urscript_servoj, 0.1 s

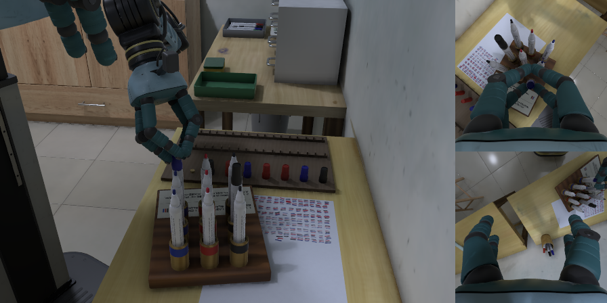R joints 92 37 -66 78 86 -115 -49, 536 -221 1137, 0 0 -100, 0 100 0, 112, tips 19 -66 131, 19 66 131, -19 66 131, -19 -66 131. L joints 24 21 -47 121 16 -87 121, 466 26 922, 53 -25 -81, -43 -90 0, 0, tips 19 6 130, 19 -5 131, -19 -12 131, -19 11 131. Torso joints 723. Base. Camera 822 -383 1241, -47 72 -51, 84 55 0
servoj([1.6084, 0.6384, -1.1494, 1.3557, 1.5008, -2.0101, -0.8631]) # right
rq_move(0) # right
set_thumb([0.019, -0.066, 0.131]) # right
set_index([0.019, 0.066, 0.131]) # right
set_middle([-0.019, 0.066, 0.131]) # right
set_ring([-0.019, -0.066, 0.131]) # right
servoj([0.4120, 0.3738, -0.8139, 2.1141, 0.2813, -1.5204, 2.1045]) # left
rq_move(255) # left
set_thumb([0.019, 0.006, 0.130]) # left
set_index([0.019, -0.005, 0.131]) # left
set_middle([-0.019, -0.012, 0.131]) # left
set_ring([-0.019, 0.011, 0.131]) # left
set_torso([0.723])
set_base([0.000, 0.000, 0.0000])

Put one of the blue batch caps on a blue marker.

servoj([1.6088, 0.6359, -1.1504, 1.3507, 1.4995, -2.0096, -0.8658]) # right
servoj([0.4003, 0.3768, -0.8191, 2.1010, 0.2730, -1.4984, 2.1031]) # left
set_thumb([0.019, -0.005, 0.125]) # left
set_index([0.019, 0.013, 0.121]) # left
set_middle([-0.019, 0.007, 0.122]) # left
set_ring([-0.019, -0.009, 0.121]) # left
set_base([0.000, 0.000, 0.0002])
